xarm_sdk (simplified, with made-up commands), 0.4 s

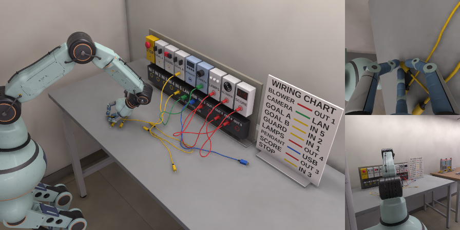R 399 6 17, -42 61 -67, 38 -55 -74, 15, tips 0 -16 147, 14 7 146, -14 3 146. Base. Camera -138 -1333 1044, 45 67 -59, 83 -56 -1
arm.set_servo_cartesian([399.0, 6.2, 17.1, -131.9, -0.1, 34.7])
arm.set_gripper_position(88)
arm.move_thumb(0.0, -16.0, 146.7)
arm.move_index(13.9, 6.9, 145.9)
arm.move_middle(-14.0, 3.5, 146.2)
base.move(0.0, 0.0, 0.0)

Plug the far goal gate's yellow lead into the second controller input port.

arm.set_servo_cartesian([399.9, 5.5, 9.1, -131.9, -0.1, 34.7])
arm.set_gripper_position(106)
arm.move_thumb(0.0, -16.0, 146.2)
arm.move_index(14.5, 9.4, 147.0)
arm.move_middle(-14.5, 10.7, 146.6)
base.move(-0.1, 0.0, 0.0)
